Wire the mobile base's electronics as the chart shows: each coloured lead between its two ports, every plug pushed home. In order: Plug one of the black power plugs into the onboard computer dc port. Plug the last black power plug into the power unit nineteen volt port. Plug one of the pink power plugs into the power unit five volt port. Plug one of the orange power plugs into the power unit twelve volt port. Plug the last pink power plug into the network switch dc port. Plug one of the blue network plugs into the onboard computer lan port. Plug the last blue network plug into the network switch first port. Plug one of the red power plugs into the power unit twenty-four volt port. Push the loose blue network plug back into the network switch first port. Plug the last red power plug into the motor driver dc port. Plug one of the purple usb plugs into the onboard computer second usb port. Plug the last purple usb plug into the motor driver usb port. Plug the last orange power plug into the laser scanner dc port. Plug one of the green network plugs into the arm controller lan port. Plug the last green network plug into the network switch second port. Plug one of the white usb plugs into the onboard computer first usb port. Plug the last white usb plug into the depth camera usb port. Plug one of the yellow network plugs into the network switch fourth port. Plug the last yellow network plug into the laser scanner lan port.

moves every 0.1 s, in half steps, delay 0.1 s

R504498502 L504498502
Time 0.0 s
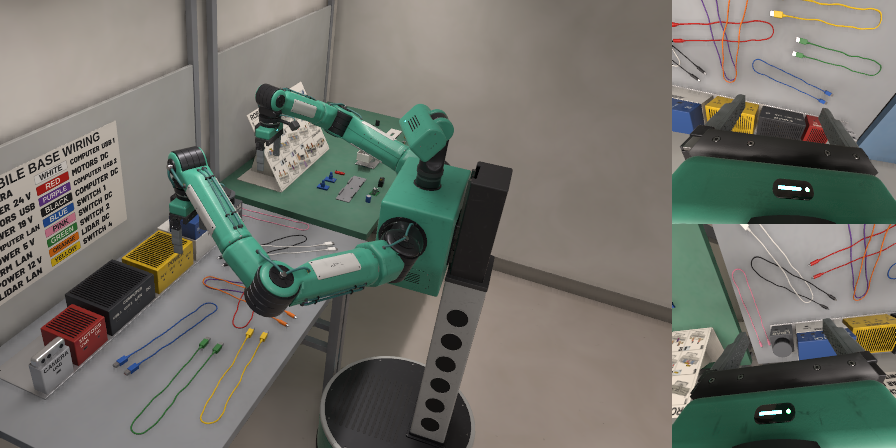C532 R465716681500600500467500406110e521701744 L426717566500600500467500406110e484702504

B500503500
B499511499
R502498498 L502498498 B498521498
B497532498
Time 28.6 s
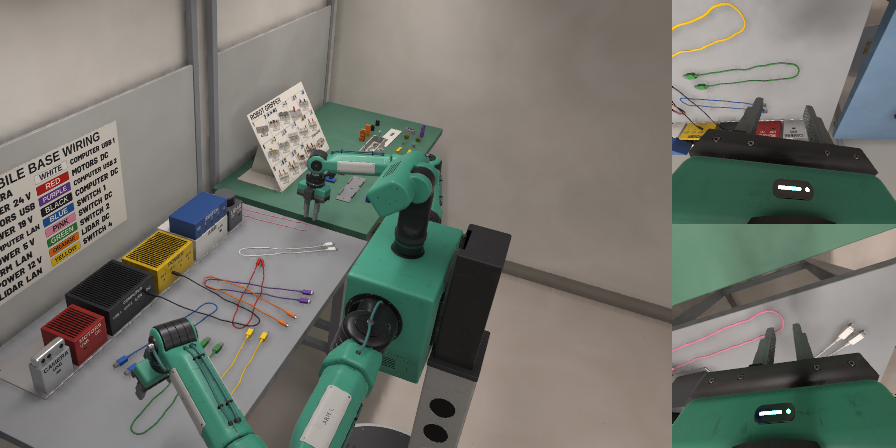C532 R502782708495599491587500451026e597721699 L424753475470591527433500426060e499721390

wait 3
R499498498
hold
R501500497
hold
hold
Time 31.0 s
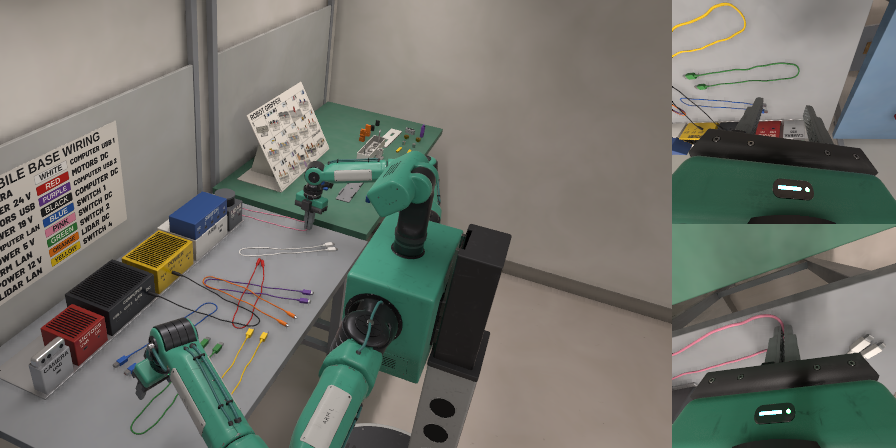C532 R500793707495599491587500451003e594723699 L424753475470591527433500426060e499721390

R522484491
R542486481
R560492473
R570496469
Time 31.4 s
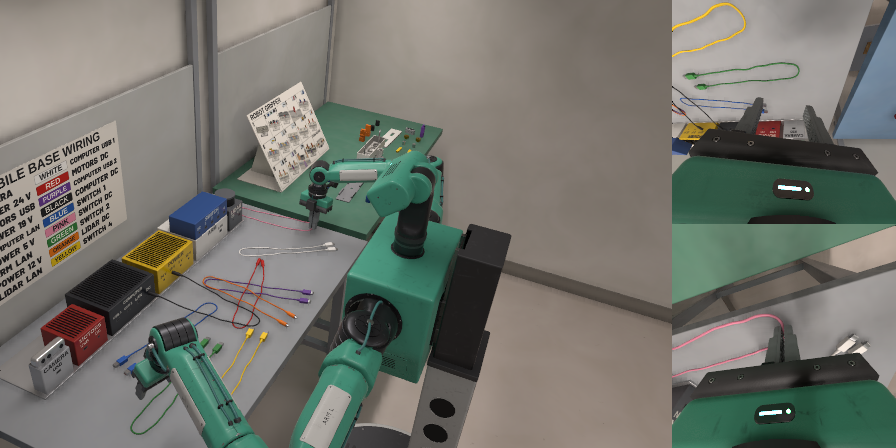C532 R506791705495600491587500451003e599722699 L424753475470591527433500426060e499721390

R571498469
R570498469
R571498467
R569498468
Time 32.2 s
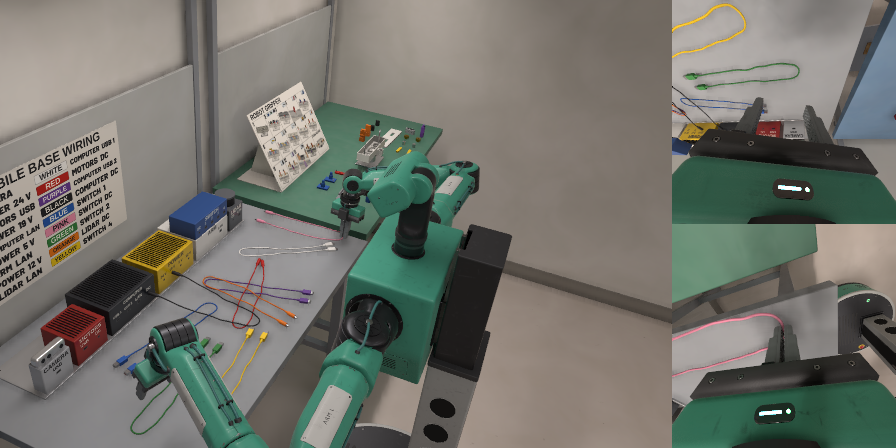C532 R534790693495599491587500451003e627720689 L424753475470591527433500426060e499720390

hold
R502498499
R502498499499500498504
R502494499
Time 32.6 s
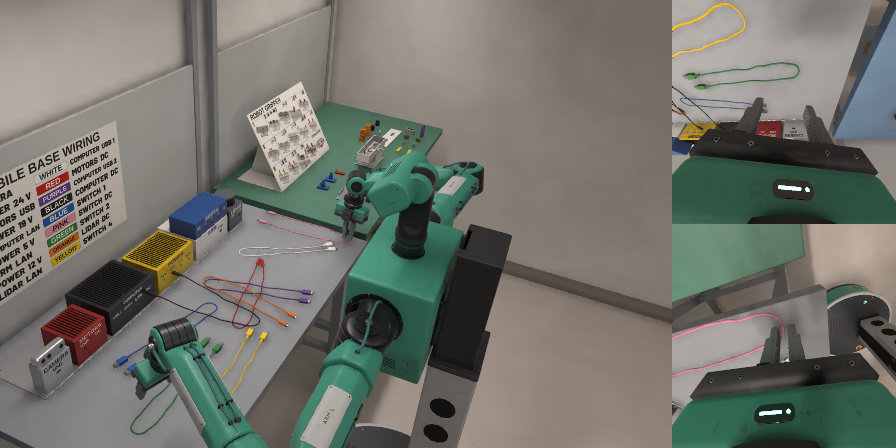C532 R536791692495599491588500452012e630719687 L424753475470591527433500426060e499720390

R502488499500502500503
R498468501501504502500
R491452506498508501513
R466450512496524502500
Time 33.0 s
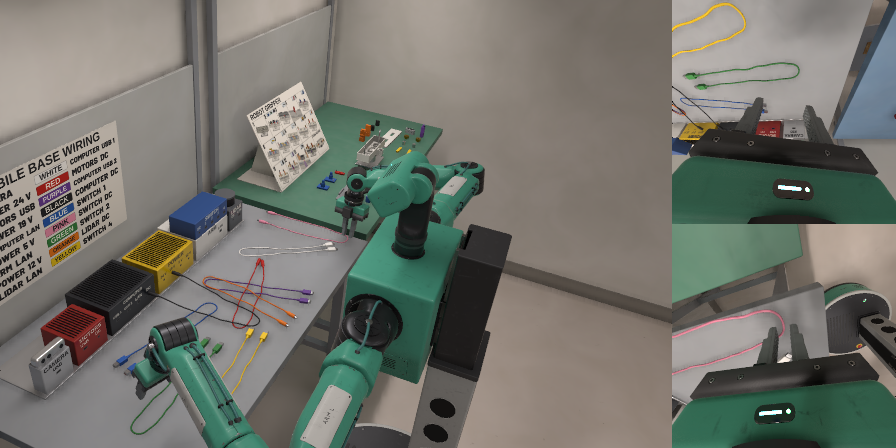C532 R536786692495599491587500450028e630719687 L424753475470591527433500426060e499720390

R434460518495540504503
R404476524495554504500
R388488528494562507500
R378496530495564509500
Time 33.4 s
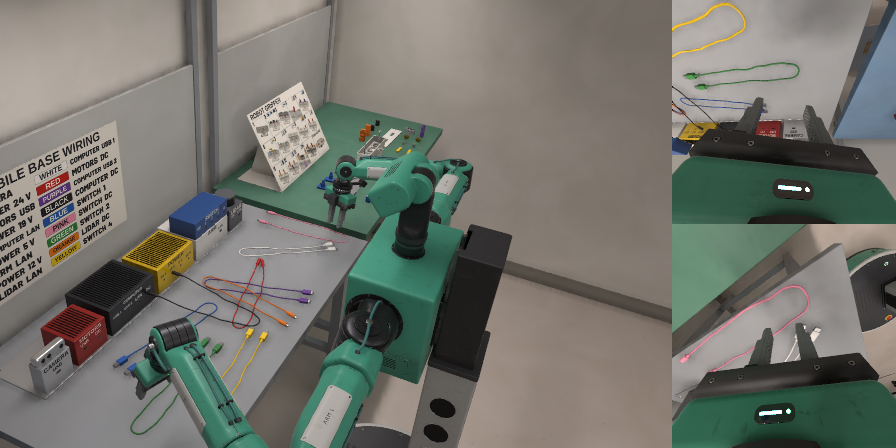C532 R520779696490599490567500426034e621720691 L424753475470591527433500426060e499720390

R378498530495564509500
R377500531497564510500e399500528
R377500533499564509500e399496522 Le500500500
R375500534500564511500e397498516
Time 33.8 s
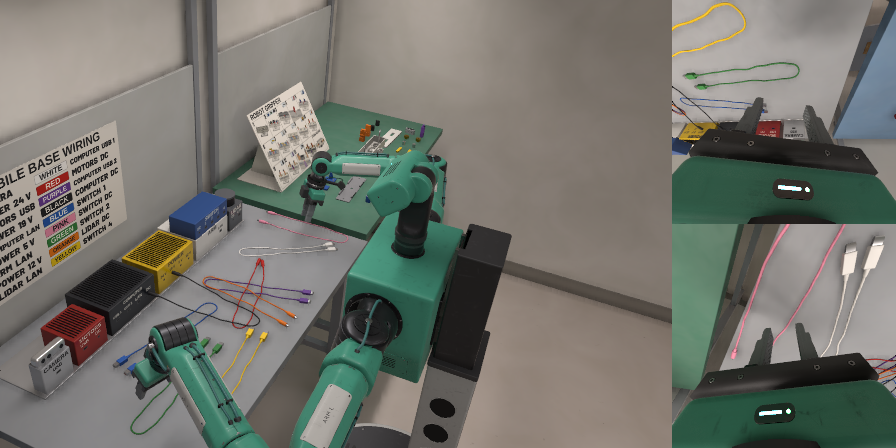C532 R494779703480598494526499404034e601721698 L424752475470591527433500426060e499720390

R380502534500562511500e399502511
R389502530502558510500
R403500527504552509500
R428498521503540507500
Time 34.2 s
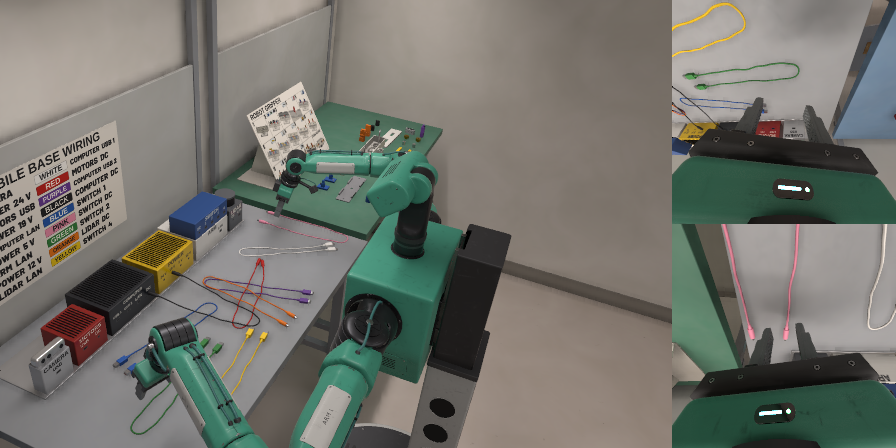C532 R469780709474596504483499401034e579721700 L423753475470591527433500426060e499721390

R454498514502526506500
R480498508
hold
hold
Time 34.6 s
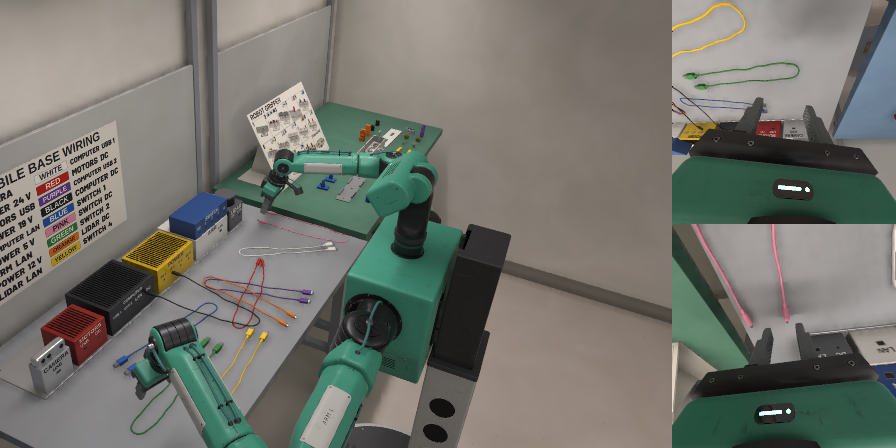C532 R460780712472596509468500405034e569721700 L424753475470591527433500426060e499721390

hold
hold
R511498517
R523496536
R533496554500498500500
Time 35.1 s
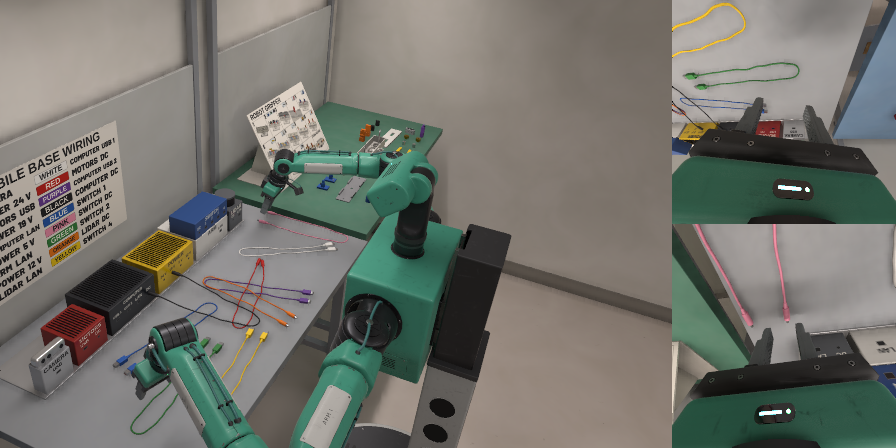C532 R461780713472595510468500405034e569721700 L424753475470591527433500426060e499721390

R535500559
R529504551500498500500
R520506533500498500500
R511504515
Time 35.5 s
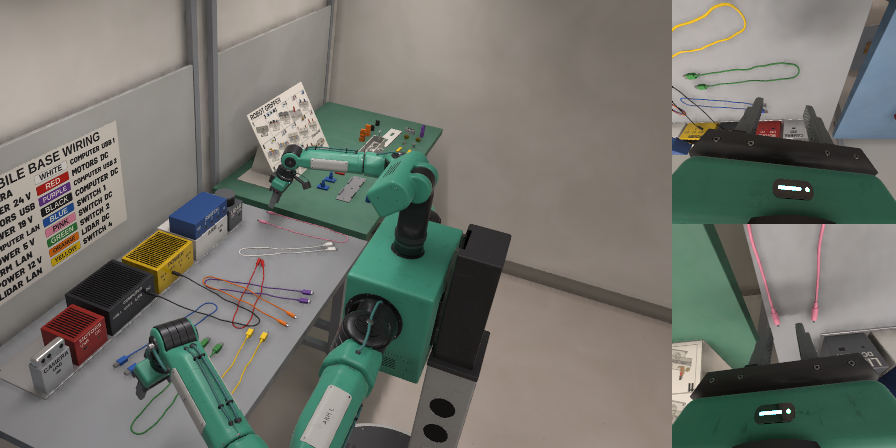C532 R467780724472596509469500405034e574722700 L424753475470591527433500426060e499721390

hold
hold
hold
R496514502500500500495e491498499
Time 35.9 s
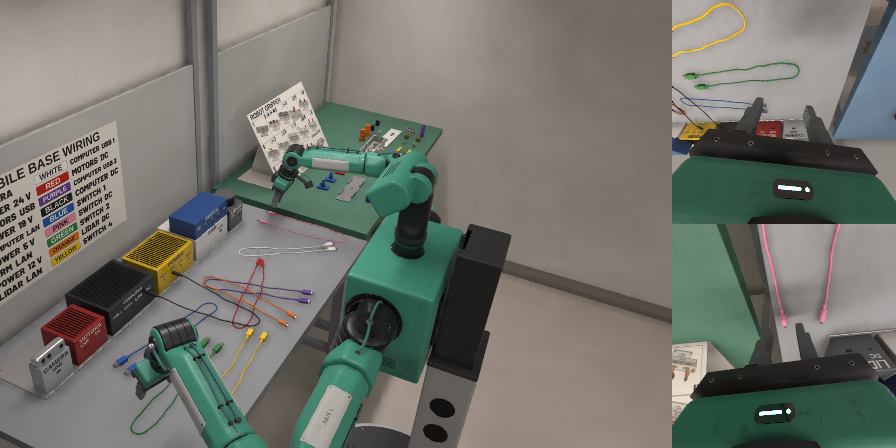C532 R468781727472596509470500405034e575722700 L424753475470591527433500426060e499721390

R493532503500500500492
R489542505
R491542504
R493534503
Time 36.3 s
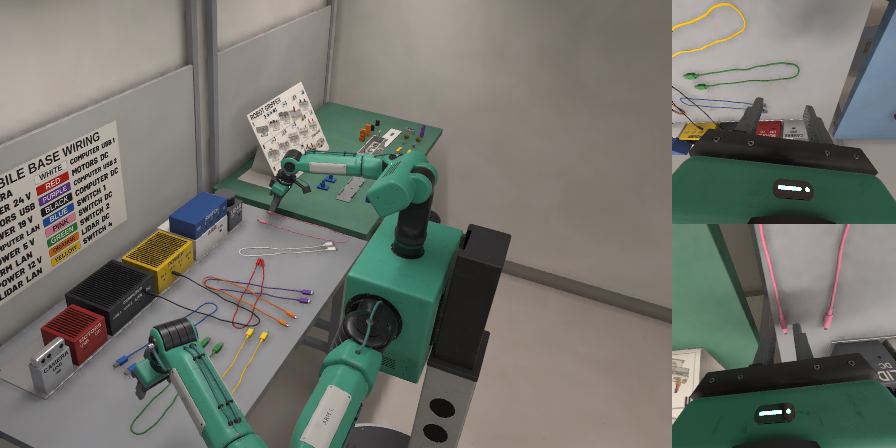C532 R466788727472596509470500405026e572723700 L424753475470591527433500426060e499721390

R496524500
hold
R500502500
hold
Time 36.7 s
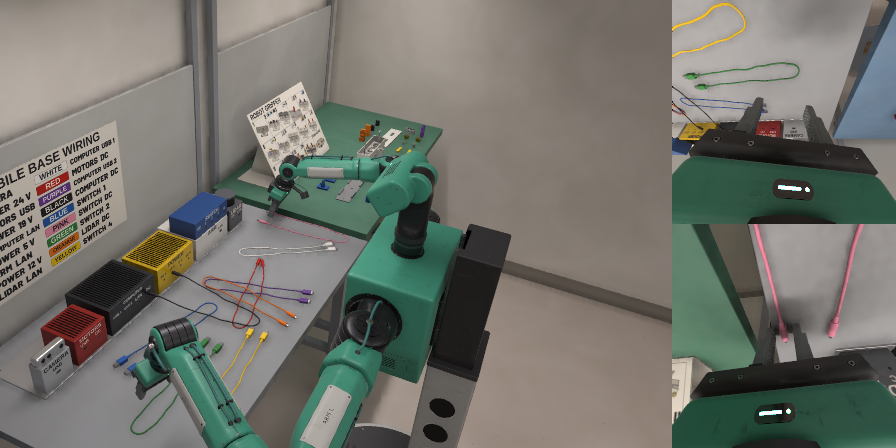C532 R465793728472596509470500405026e570725700 L424753475470591527433500426060e499721390

R502498499500500500474
hold
hold
hold
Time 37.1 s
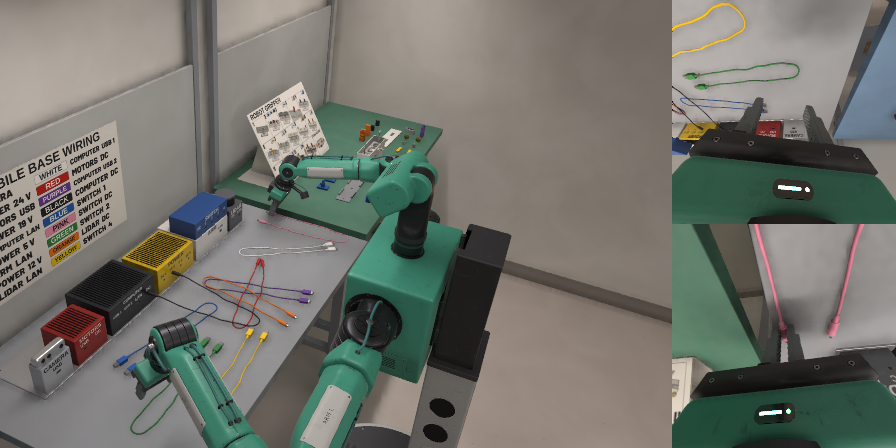C532 R465793728472596509470500405010e570725700 L424753475470591527433500426060e499721390

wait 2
R504474498
R507448495
R518422486
R531408475e534470503
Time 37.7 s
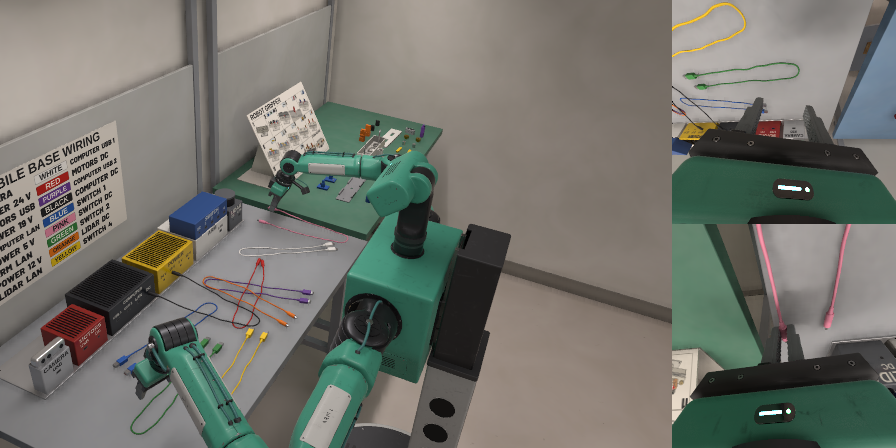C532 R466786727472596509469500405010e571724700 L424753475470591527433500426060e499721390

R539396469500502500500e541470500
R543396463e543474500
R541402457e534478499
R530410447499502498500
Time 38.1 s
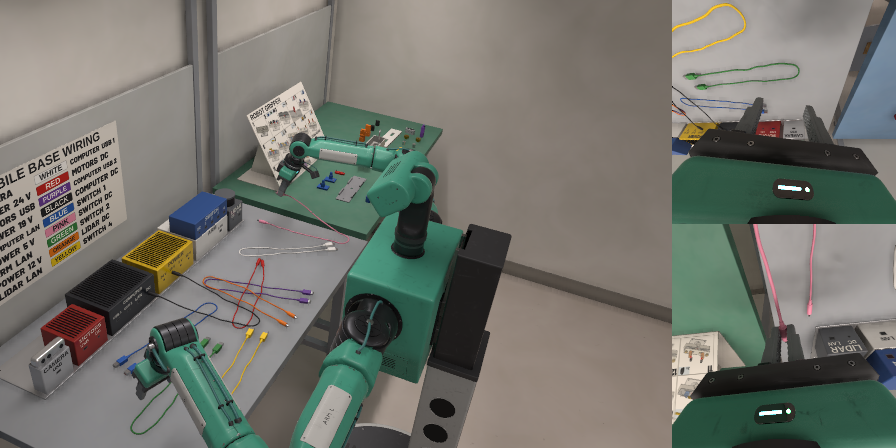C532 R474765720472595510469500405010e581718700 L424753475470591527433500426060e499721390

R507432426
R482460408500502500500
R463482394
R457494390
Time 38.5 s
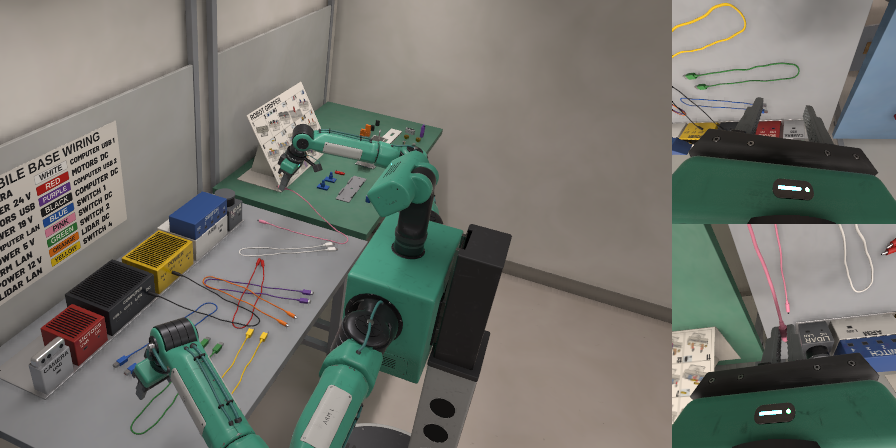C532 R474753704472595510467501406010e582715700 L424753475470591527433500426060e499721390

R455500391497502499500e436490498
R456502393e433482495
R456498393500502500500
R457498394
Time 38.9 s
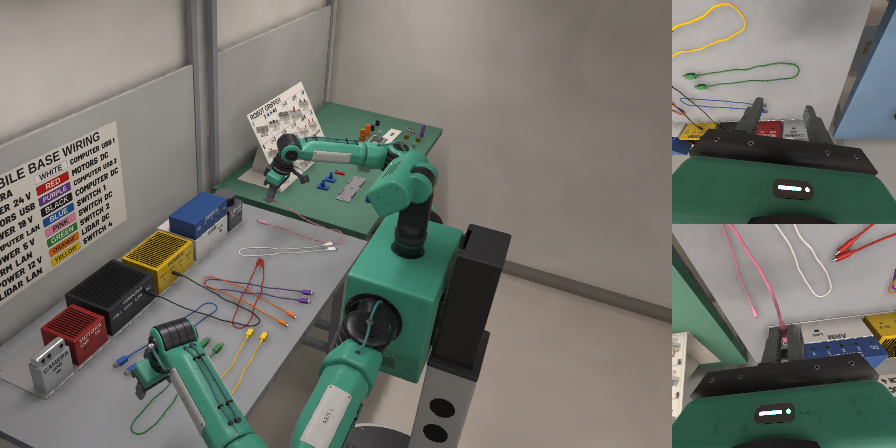C532 R464753682473596510466500406010e571713700 L424753475470591527433500426060e499721390

R456498393
R456500393498502501500
R458498392e412488475
R458498392e410484470
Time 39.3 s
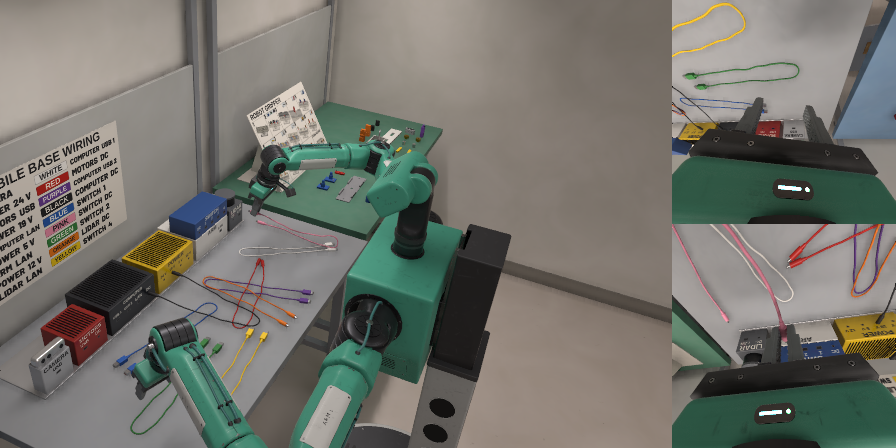C532 R455753659473596510465500406010e554711697 L424753475470591527433500426060e499721390

R456498393500502500500e408484464
R456500393
R454498393
R455500395
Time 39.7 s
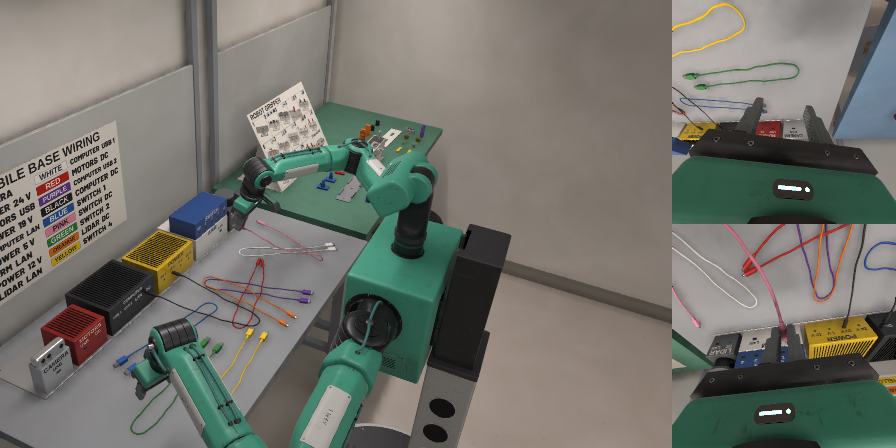C532 R446753636474596511464501407010e535708689 L423753475470591527433500426060e499721390

R453508400498502501500e411494441
R447522413
R440548443501502502500
R437574474501502502500
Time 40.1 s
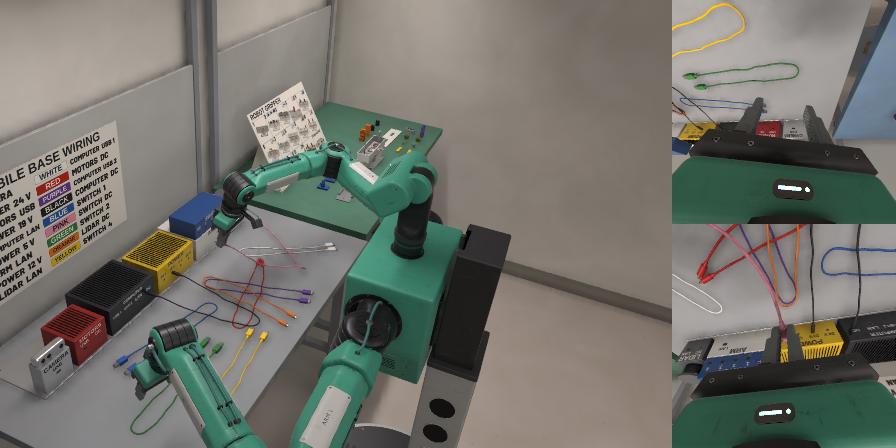C532 R434757616474596511463500407010e517707678 L424753475470591527433500426060e499721390

R437588500
R438588512e466544471
R442576517
R446558520501502502500
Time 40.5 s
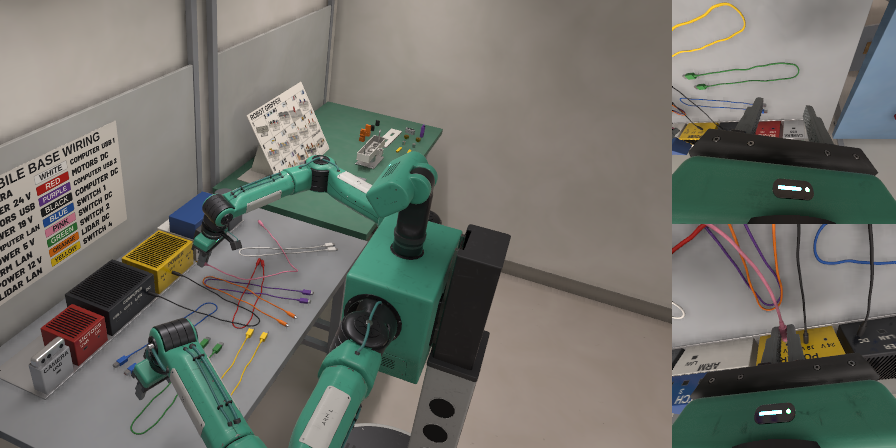C532 R421775615474596511462501408010e507716670 L423753475470591527433500426060e499721390

R457540522
R469526519
R485512515
hold
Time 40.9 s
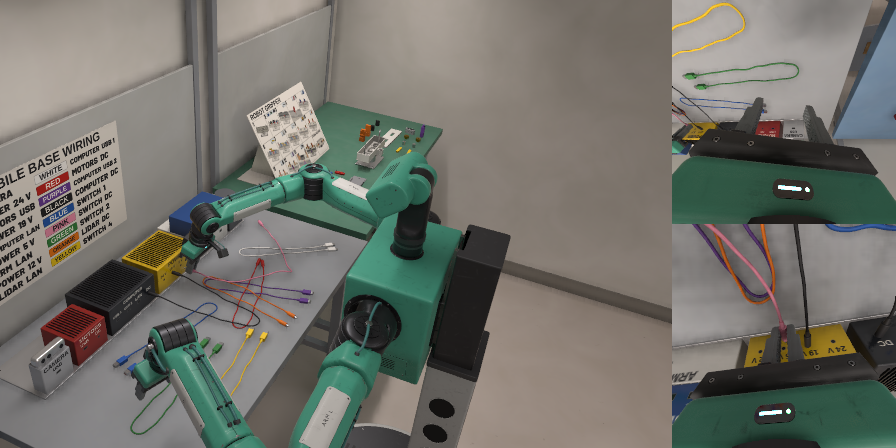C532 R412783619474596512461501408010e503722665 L423753475470591527433500426060e499721390

hold
hold
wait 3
R503498503
hold
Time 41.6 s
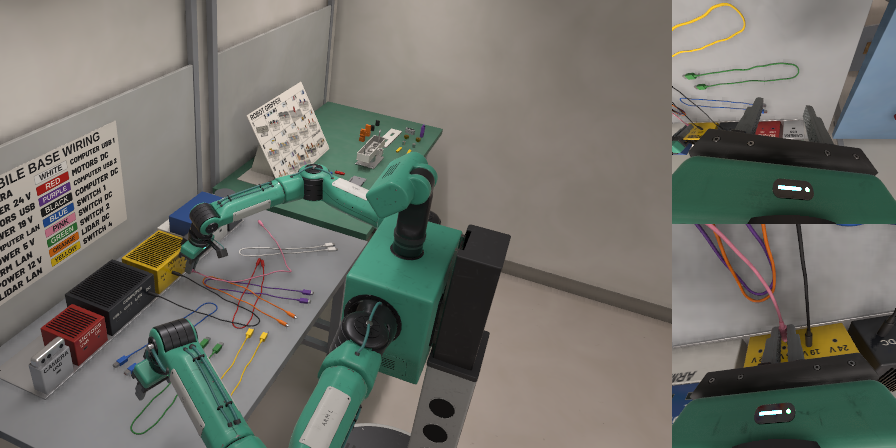C532 R412783619473596512461501408010e503722665 L423753475470591527433500426060e499721390

hold
hold
R495498509498498501500
R490498517
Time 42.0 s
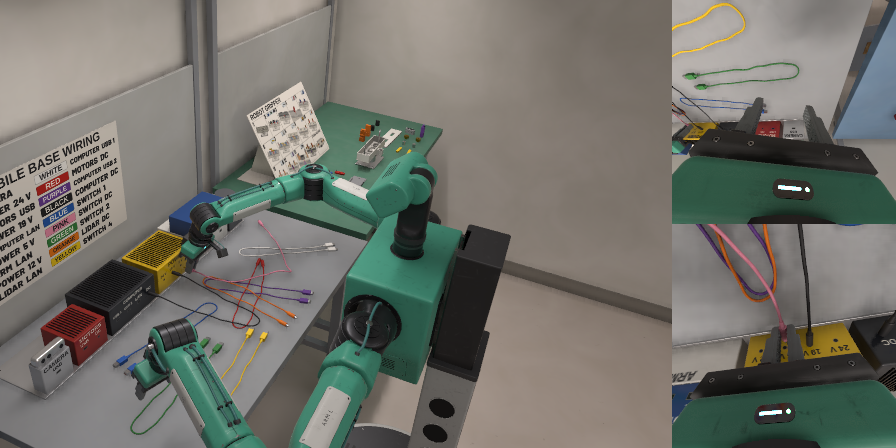C532 R412783619473596512461501408010e503722665 L423753475470591527433500426060e499721390

R490498517
R489498511
R488498507
R484498509501500502500
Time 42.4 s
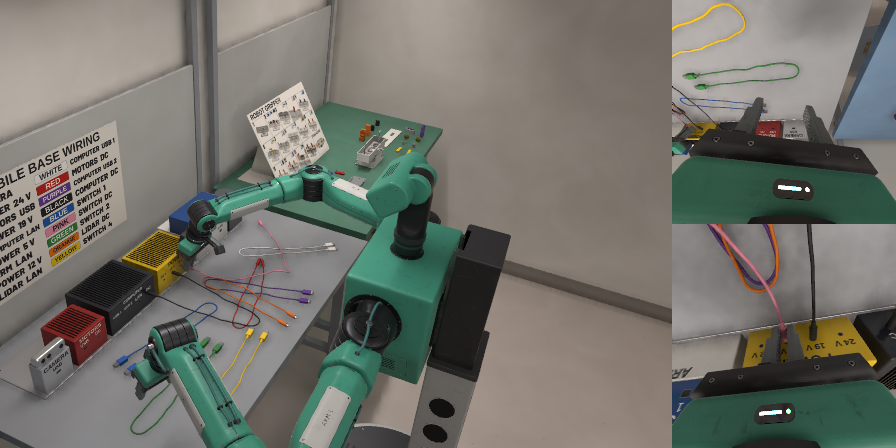C532 R409783622473596511462500408010e503722665 L424753475470591527433500426060e499721390

R484498509502500504500
R482498509
R484498509
hold
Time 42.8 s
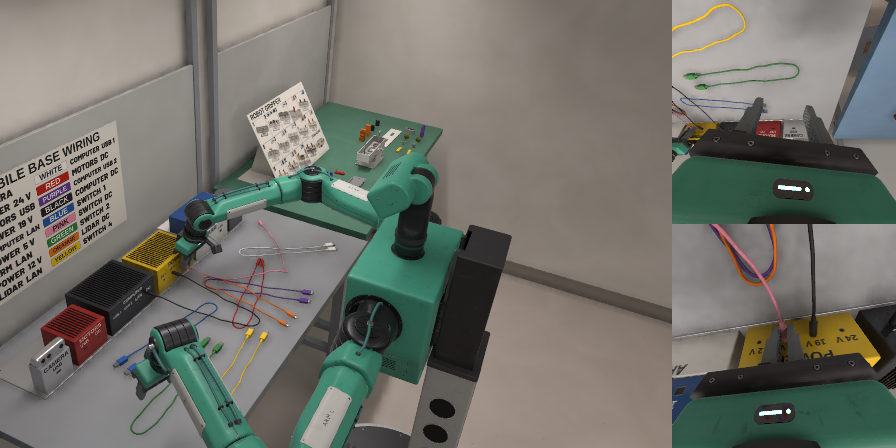C532 R407783623474596511462500408010e502723663 L424753475470591527433500426060e499721390

hold
hold
R498498505
R505498502e505490507
R506498500501500502500e503492503
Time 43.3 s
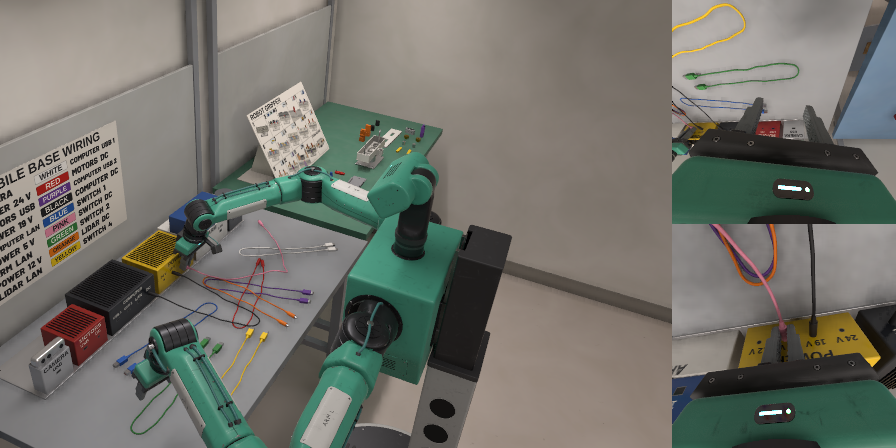C532 R407783623473596511462500408010e502723663 L423753475470591527433500426060e499721390

hold
hold
hold
R504498500499500498515
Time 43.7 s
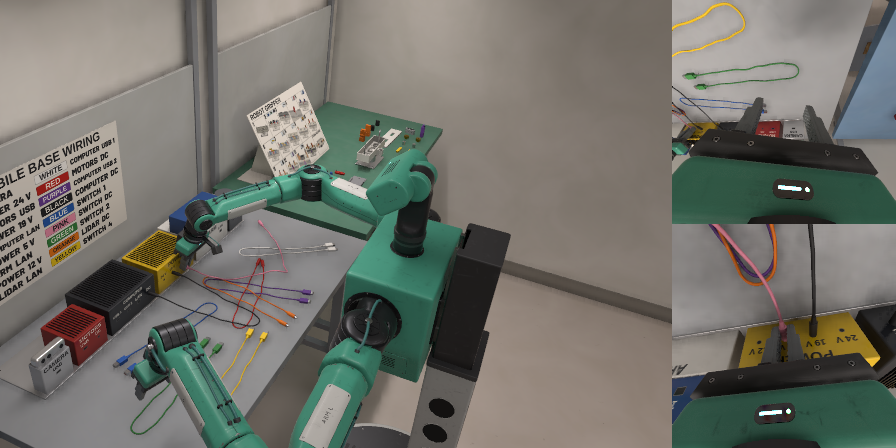C532 R407783623473595512462500408010e502722664 L423753475470591527433500425060e499720390

R506496500499500498504
R504496500500500500496
R504494500
R504490500
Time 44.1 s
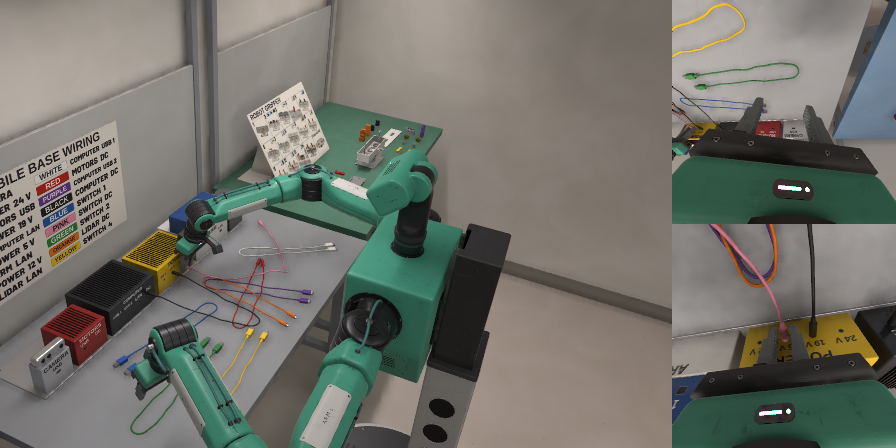C532 R407783623473596511462500408018e502722664 L424753475470591527433500426060e499720390

R514474497
R525458492
R539454484500492500500
R547464478498480501505
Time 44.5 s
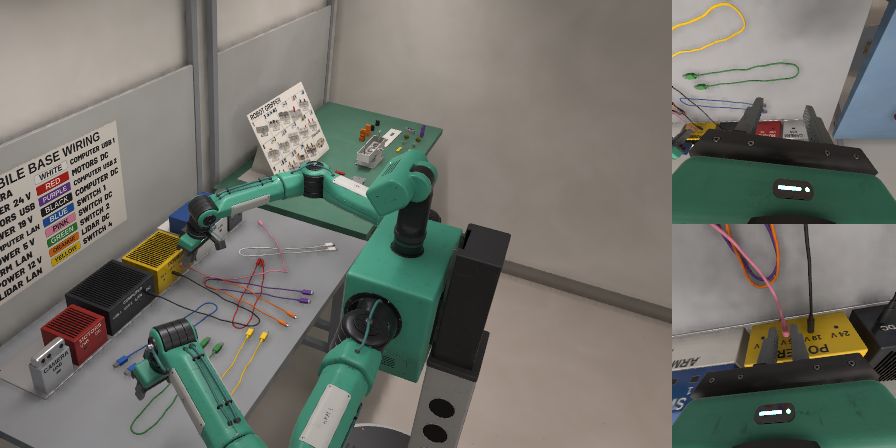C532 R411777621473596511462500407018e503720666 L423753475470591527433500426060e499720390

R551484473499460503500
R552498468501442502500e532498530
R555504465501434502500
R557502464499432503500
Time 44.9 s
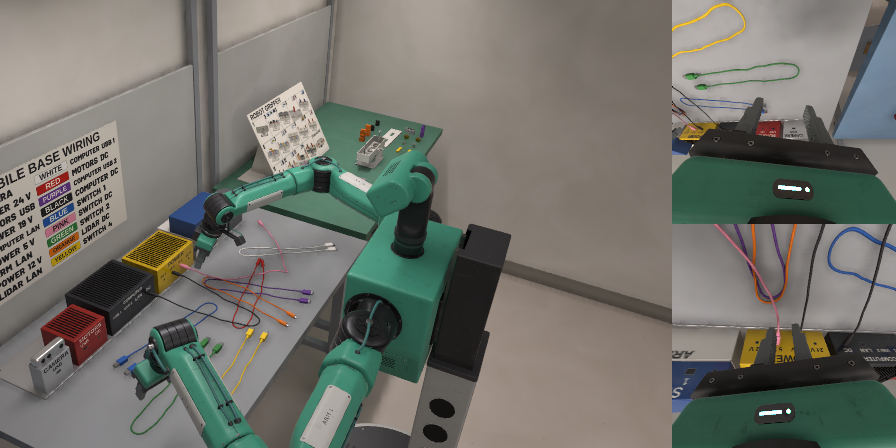C532 R421774615469595502494500400023e509718672 L424753475470591527433500426060e499720390

R557502464499430503500
R559504465499430503504
R561506464499430503500e529512523
R561506464497430503500e525512518
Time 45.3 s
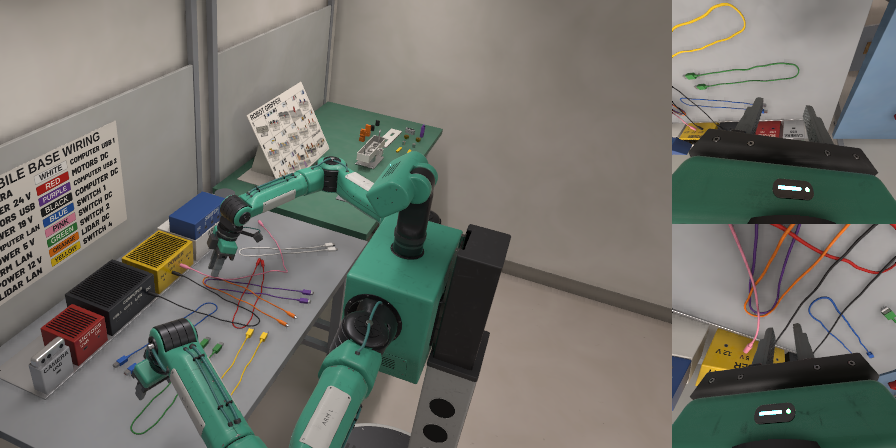C532 R433775608470594486543500410027e516720678 L424753475470591527433500426060e499721390

R561504464496428502500e521514515
R561504464498430501500e515514511
R562504466498430501500e512516508
R562504466496430502505e509518505
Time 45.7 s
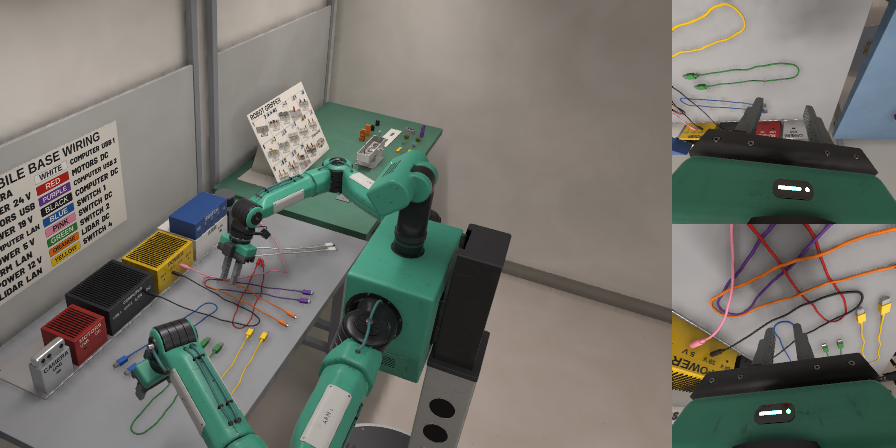C532 R446777600480594472582500443027e521723682 L424753475470591527433500426060e499720390

R564502465496428502500e506514504
R566506466496428502500e499516498
R564504467496430500500e493514494
R565504469497430499500e487512490
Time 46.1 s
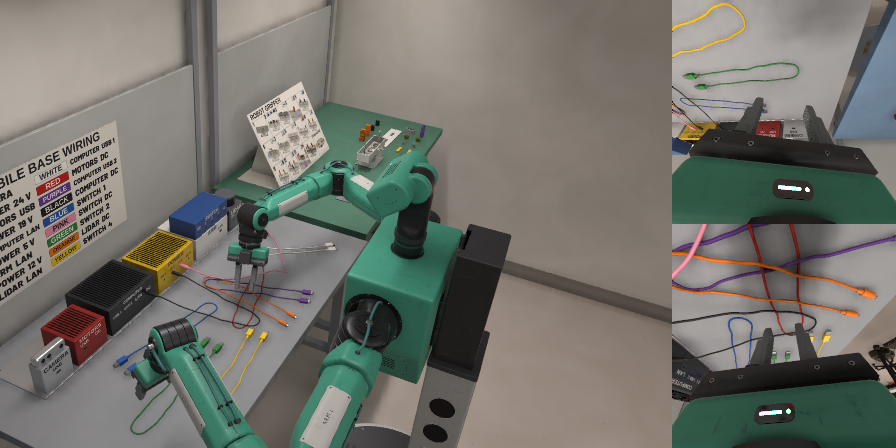C532 R458778593496593463600500491032e523726683 L424753475470591527433500426060e499721390

R565504469497430499500e485510489
R563506470497430499500
R562506472497430497500
R560506473497430497500
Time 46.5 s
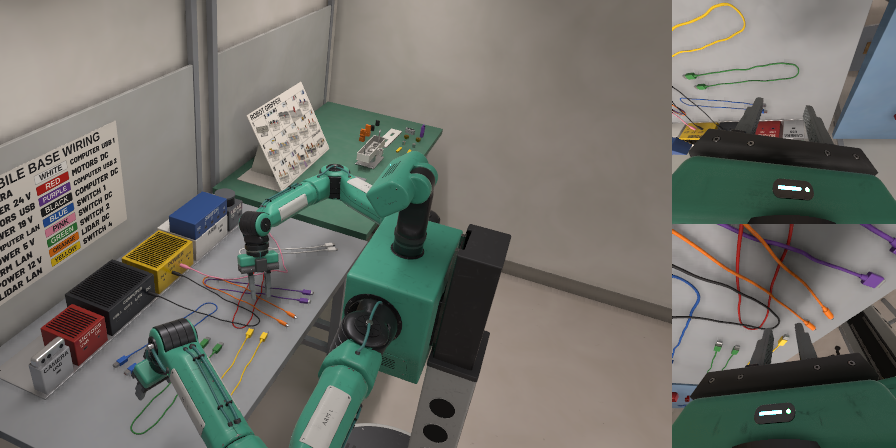C532 R472779586516592464591500541032e520728681 L423753475470591527433500426060e499721390

R553508476497434499500
R544510480497440499500e470508473
R531510485497456499500e476504479
R520506490499472498500
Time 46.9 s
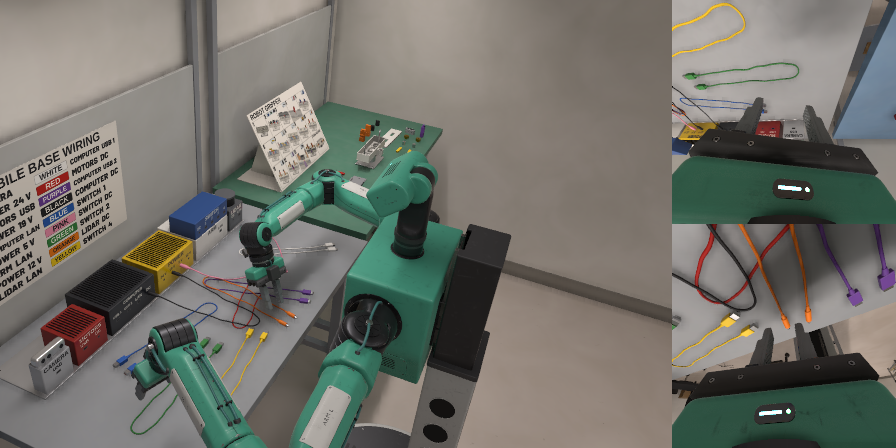C532 R482781582532591474564500577032e514731676 L423753475470591527433500426060e499720390

R512504497499486498500
hold
hold
hold
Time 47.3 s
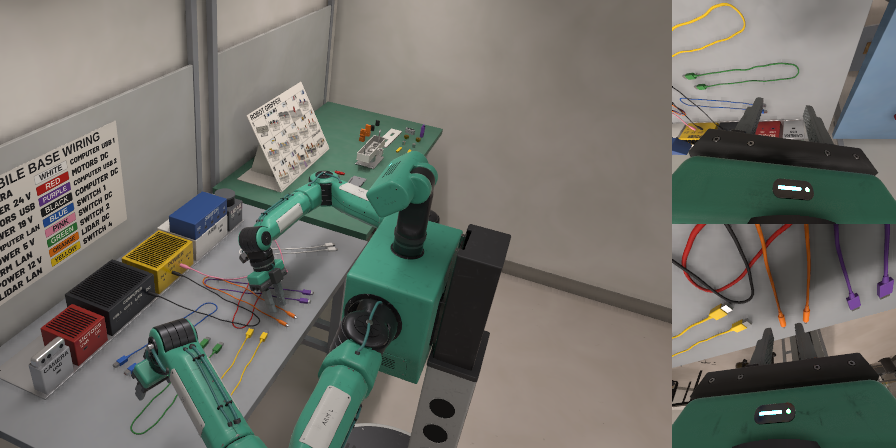C532 R483782581535591476556500583032e512731674 L424753475470591527433500426060e499721390

R509512494501502502496
R514528488501502502493
R517538484
R517538484
R515534489
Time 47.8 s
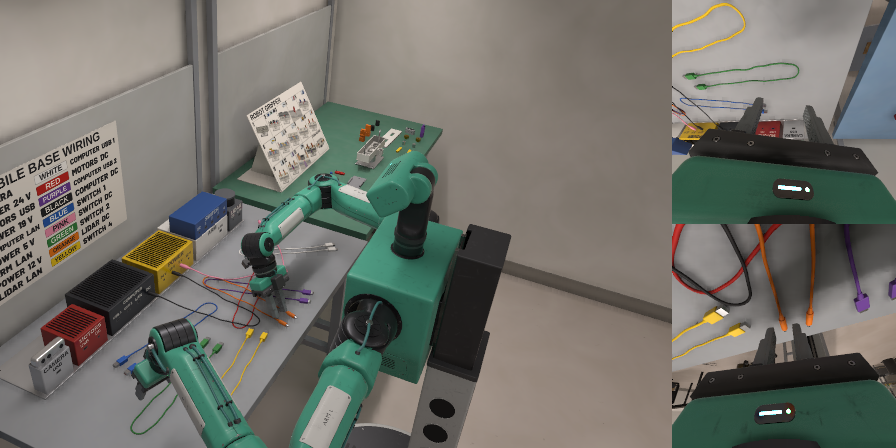C532 R485787579534591476557500582025e512734673 L424753475470591527433500426060e499721390

R512524493
R507512497
hold
hold
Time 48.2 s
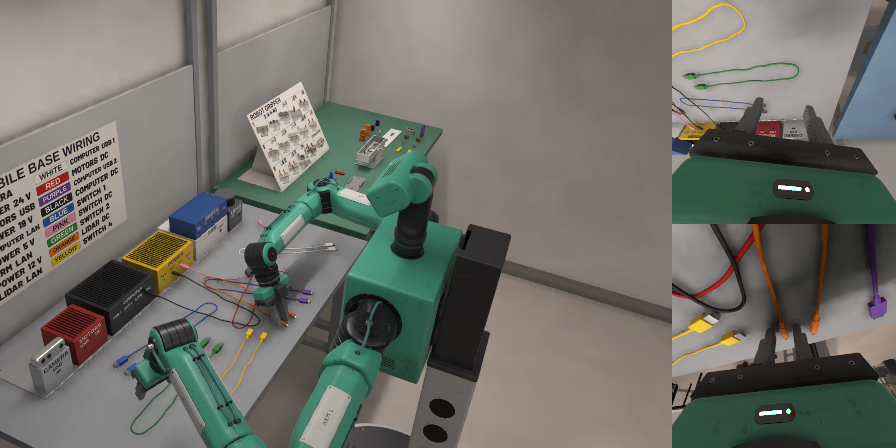C532 R487792577534591476557500582025e512738672 L423753475470591527433500426060e499720390

R501498502500500500475
hold
R503498501
hold
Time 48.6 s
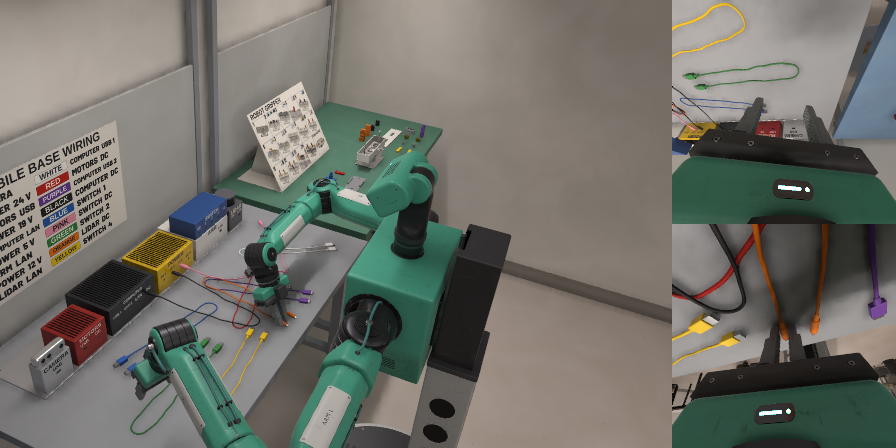C532 R487792577534591476557500582010e512738672 L423753475470591527433500426060e499720390

hold
hold
R501476502500502500500
R497452503500508500500
R489440511500524500500e512464519
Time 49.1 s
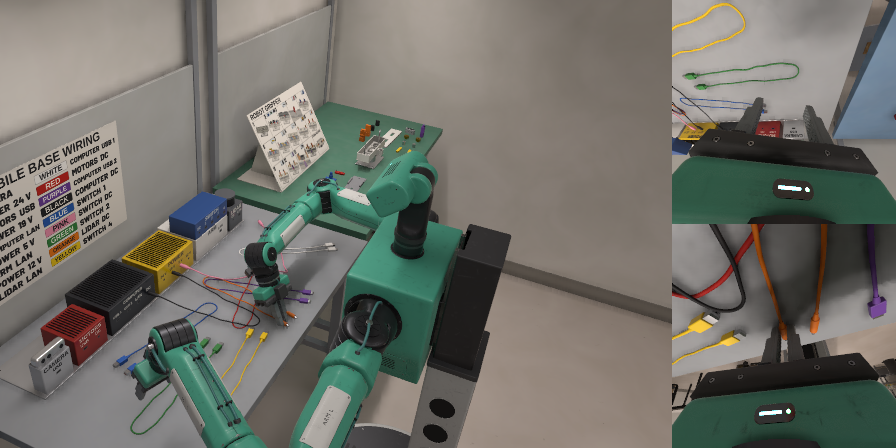C532 R487791577534591476558500582010e512737672 L423753475470591527433500426060e499721390

R483444516500540500500
R475440523500554500500
R468438528500562500500
R466438529498566501500
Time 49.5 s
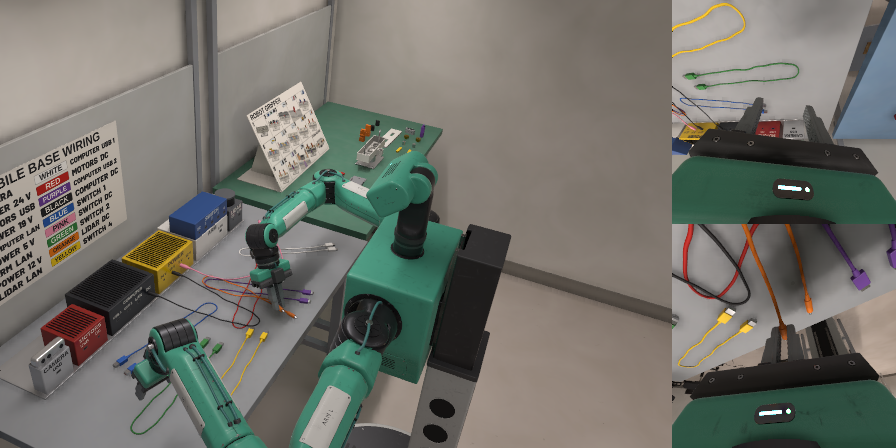C532 R483779580526591468577500564010e516730677 L424753475470591527433500426060e499721390

R464440528498566501500e539460532
R465440530500566500500e534458525
R462444533500566500500e533464523
R457456537500568500500
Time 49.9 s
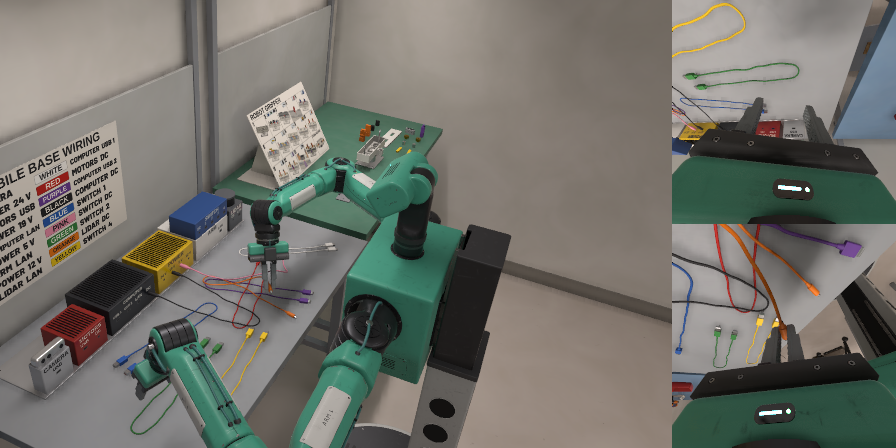C532 R475766586509591459598500520010e524722684 L424753475470591527433500426060e499721390

R454472540500568500500
R449484545500566500500
R446494548500566500500
R444502549501568502500e514486507
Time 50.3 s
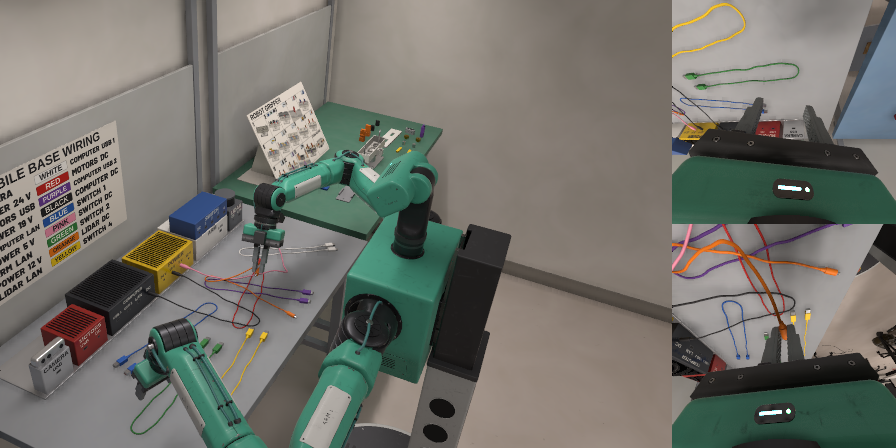C532 R465759594489591460596500472010e530718688 L424753475470591527433500426060e499721390

R444506549501568502500e509488505
R444512547501568502500e497492497
R443520545500568500500e489496494
R443526545500568500500
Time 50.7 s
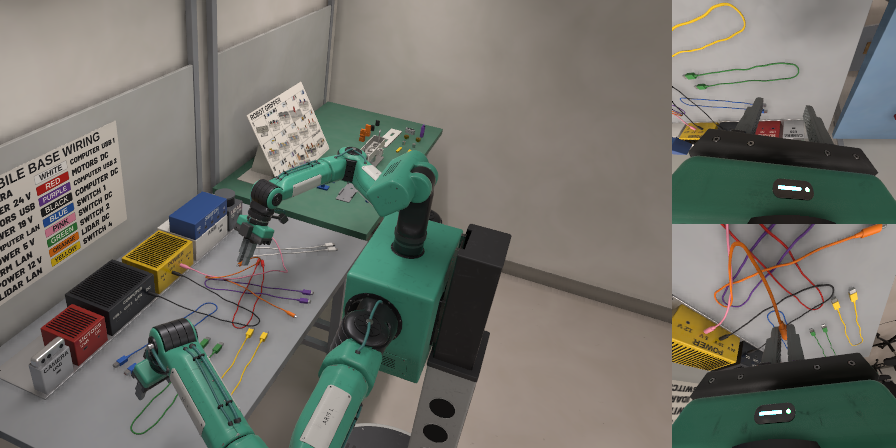C532 R453761604471591471571500430010e532715688 L424753475470591527433500426060e499720390

R443526545501566502500
R446530543501566502500
R448530543501568502500
R447530545500568500500e462508477
